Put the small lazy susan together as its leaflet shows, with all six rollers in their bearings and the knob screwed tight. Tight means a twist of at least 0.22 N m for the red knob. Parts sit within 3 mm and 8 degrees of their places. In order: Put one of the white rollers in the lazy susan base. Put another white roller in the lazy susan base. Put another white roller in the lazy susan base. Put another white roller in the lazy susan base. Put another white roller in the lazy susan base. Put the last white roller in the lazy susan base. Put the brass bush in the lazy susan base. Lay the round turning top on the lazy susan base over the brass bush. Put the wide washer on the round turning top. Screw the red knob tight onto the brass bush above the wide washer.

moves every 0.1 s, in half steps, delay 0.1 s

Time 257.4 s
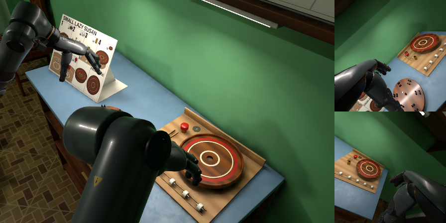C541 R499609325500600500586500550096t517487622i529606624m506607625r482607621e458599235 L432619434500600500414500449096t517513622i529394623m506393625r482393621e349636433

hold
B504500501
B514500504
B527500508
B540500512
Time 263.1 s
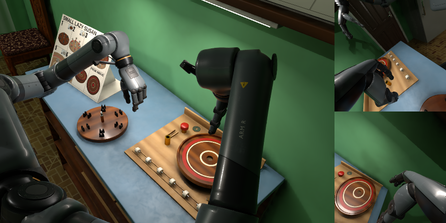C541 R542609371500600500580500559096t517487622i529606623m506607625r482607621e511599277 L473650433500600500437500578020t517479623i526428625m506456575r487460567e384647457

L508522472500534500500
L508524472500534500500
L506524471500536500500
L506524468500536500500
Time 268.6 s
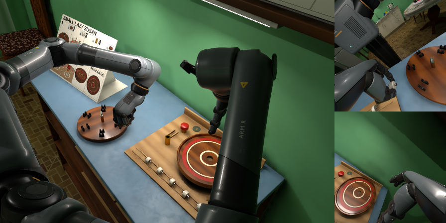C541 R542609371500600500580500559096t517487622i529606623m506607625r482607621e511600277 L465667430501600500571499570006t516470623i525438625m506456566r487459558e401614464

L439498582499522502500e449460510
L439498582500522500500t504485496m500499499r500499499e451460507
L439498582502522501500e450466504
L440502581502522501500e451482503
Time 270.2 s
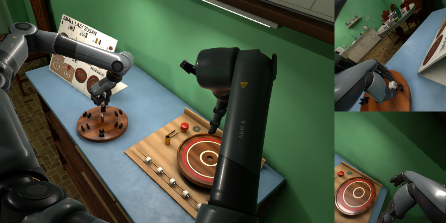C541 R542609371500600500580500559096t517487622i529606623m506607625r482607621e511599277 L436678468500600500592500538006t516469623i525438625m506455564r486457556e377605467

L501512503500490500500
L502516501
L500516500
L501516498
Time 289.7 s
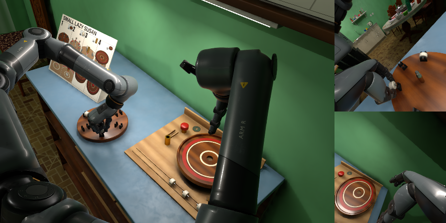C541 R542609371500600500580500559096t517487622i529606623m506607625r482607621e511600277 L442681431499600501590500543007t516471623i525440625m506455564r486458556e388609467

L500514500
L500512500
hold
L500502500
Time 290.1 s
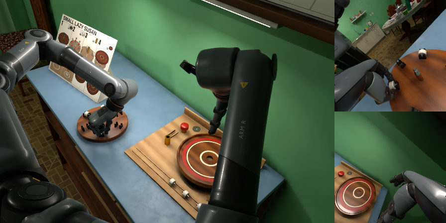C541 R542609371500600500580500559096t517487622i529606623m506607625r482607621e511600277 L442684431500600501590500543007t516471623i525440625m506455564r486458556e388611467

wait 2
Lt502492498i499508497
Lt500499500i500501500
Lt500501500i500499500
Lt500501500i500499500
Lt500502500i500498500
Lt500503500i500498500
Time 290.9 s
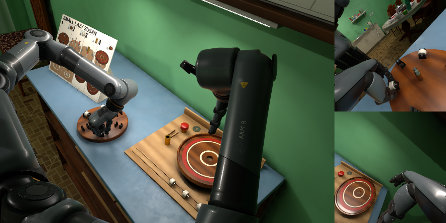C541 R542609371500600500580500559096t517487622i529606623m506607625r482607621e511600277 L442684431500600501590500543010t516473623i525437625m506455564r486458556e388611467

Lt501508500i501491500m500501504r500501504
Lt501506500i501492500m500501507r500502506
Lt501503500m500501507r500502508
Lm500500506
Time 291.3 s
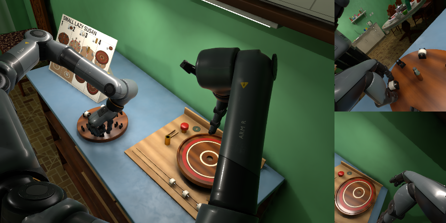C541 R542609371500600500580500559096t517487622i529606623m506607625r482607621e511600277 L442684431500600501590500543020t517479623i526429625m506456569r487459561e388611467

L499488502m500500504r500500504
L497468501501498498500m500500503
Re500498500 L507444493501494498500e497468501
L523428482499488497500r500500501e508462498
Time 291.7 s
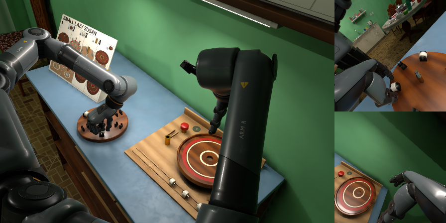C541 R542609371500600500580500559096t517487622i529606623m506607625r482607621e511600277 L442679431500600502590499544020t517479623i526428625m506457574r487460566e387610467

L546436465500484496500
L569462446500484496500
L582484436500484496500
L587498436500482496500
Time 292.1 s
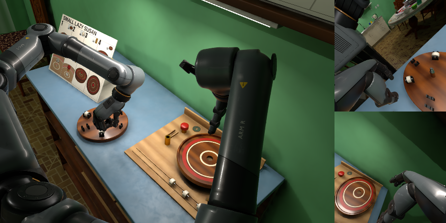C541 R542609371500600500580500559096t517487622i529606623m506607625r482607621e511600278 L453668422503600502585496553020t517479623i526428625m506457574r487460567e394605466

L586500438500482496500e582512474
L584500437500482496500e580508470
L582500436501482494500e575506467
L585500433503482492500e572506460
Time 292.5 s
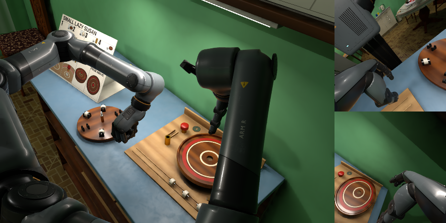C541 R542609371500600500580500559096t517487622i529606623m506607625r482607621e511599277 L472668408505600504576494564020t517479623i526428625m506457574r487460567e412608460

L585500433501482494500e571502455
L583500431501484494500
L585500433501484494500
L585502433501482494500
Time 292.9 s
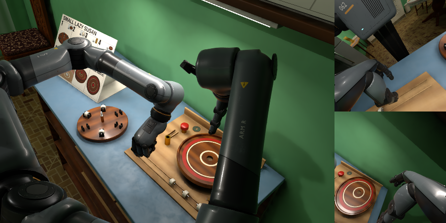C541 R542609371500600500580500559096t517487622i529606623m506607625r482607621e511599277 L492667391508599507566490574020t517479623i526428625m506457574r487460567e432609446

L585510433503482492500
L579524434504482493500e552506429
L560538450503484495500e540508440
L532550475503488495500
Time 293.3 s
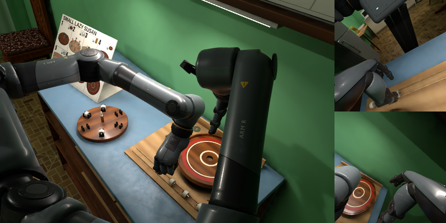C541 R542609371500600500580500559096t517487622i529606623m506607625r482607621e511599277 L507671379510599510557487581020t517479623i526428625m506457574r487460567e441610434

L513548494500492496500
L505534503
L501520503499500497500
hold
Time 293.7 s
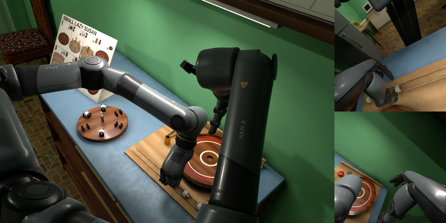C541 R542609371500600500580500559096t517487622i529606623m506607625r482607621e511600277 L510679377511599511553485584020t517479623i526428625m506457574r487460567e444614429

hold
hold
hold
L499506502
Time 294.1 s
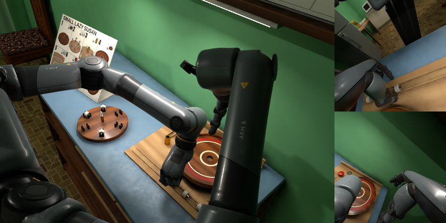C541 R542609371500600500580500559096t517487622i529606623m506607625r482607621e511600277 L510680377511599511553485584020t517479623i526428625m506457574r487460567e444615430

L502512501
L503518499
L501520498
L500522500
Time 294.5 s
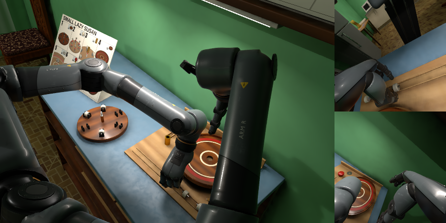C541 R542609371500600500580500559096t517487622i529606623m506607625r482607621e511600277 L511683377511599511553485584020t517479623i526428625m506457574r487460567e444616429

L500522500
L500514500
hold
hold
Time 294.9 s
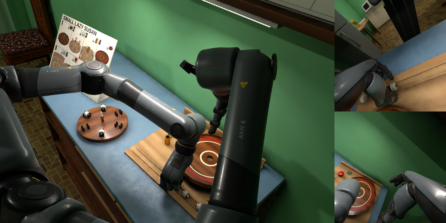C541 R542609371500600500580500559096t517487622i529606623m506607625r482607621e511600277 L511686377511599511553485584019t517479623i526429625m506457574r487460567e444618428

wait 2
Lt500498500i500502500
Lt500496500i500505500
hold
Lt500497500i500505500
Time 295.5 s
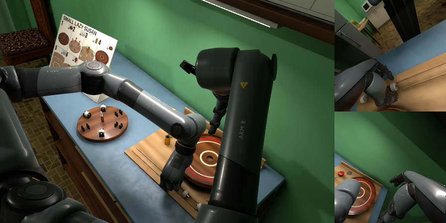C541 R542609371500600500580500559096t517487622i529606623m506607625r482607621e511600277 L510686377511599511553485584017t517477623i526431625m506457574r487460567e444618428

Lt500497500i500505500
Li500505500
Lt500497500i500505500
Lt500501500i500505500
